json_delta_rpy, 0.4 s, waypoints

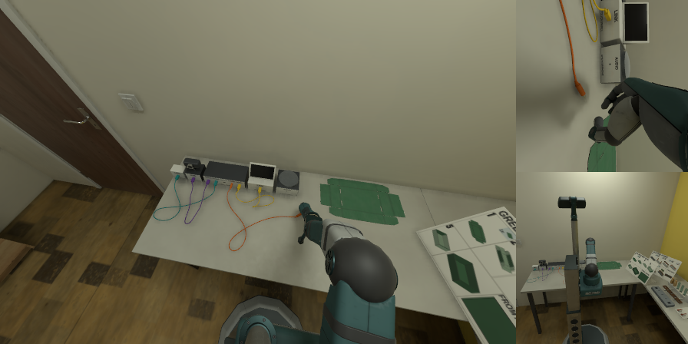R 122 632 52, 48 30 -82, -55 83 -2, 10, tips 18 28 106, 18 64 107, 7 43 73. Base. Head 100 54. Camera -73 245 877, -10 58 -81, 98 17 0

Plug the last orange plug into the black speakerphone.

{"arm": {"position": {"x": -43.9, "y": 4.5, "z": -2.2}, "rotation": {"roll": 0.8, "pitch": 1.2, "yaw": 2.8}, "grip": 0.12, "thumb": {"thumb_x": -0.3, "thumb_y": -0.8, "thumb_z": 0.1}, "index": {"index_x": -1.2, "index_y": 2.8, "index_z": 1.1}, "middle": {"middle_x": 0.0, "middle_y": 0.0, "middle_z": 0.5}}, "base": {"forward": 0.1, "left": 0.0, "turn_left": 0.0}}
